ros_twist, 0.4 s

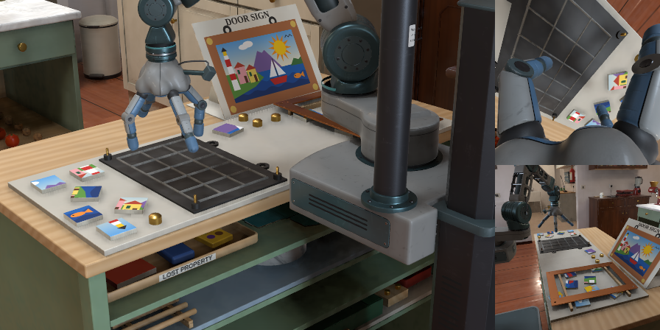R 462 238 921, -1 0 -100, 18 98 0, 121, tips 0 -69 158, 123 0 138, 0 71 158, -124 0 138. Base. Camera -838 1086 1493, 72 -58 -38, -64 -77 -2

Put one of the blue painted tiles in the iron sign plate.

twist: {linear: {x: 0.088, y: 0.233, z: -0.090}, angular: {x: -0.01, y: -0.02, z: 1.58}}
gripper: {position: 0.089}
thumb: {thumb_x: 0.000, thumb_y: 0.035, thumb_z: 0.000}
index: {index_x: 0.000, index_y: 0.000, index_z: 0.000}
middle: {middle_x: 0.000, middle_y: -0.031, middle_z: 0.000}
ring: {ring_x: 0.000, ring_y: 0.000, ring_z: 0.000}
cmd_vel: {linear: {x: 0.000, y: 0.000}, angular: {z: 0.000}}
